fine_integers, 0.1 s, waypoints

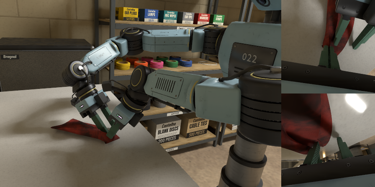R 454 -188 18, -43 44 -79, -72 -70 0, 46. L 465 -131 32, 33 -36 -87, -72 -69 1, 2. Camera 643 406 370, -42 -84 -34, -90 42 6
45428,-18839,1801,-25388,10694,8683,4642,46485,-13085,3216,26281,-11238,6770,246

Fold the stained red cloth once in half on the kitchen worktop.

45334,-18853,1397,-25431,10724,8743,4634,48020,-12149,2916,26329,-11148,6778,511
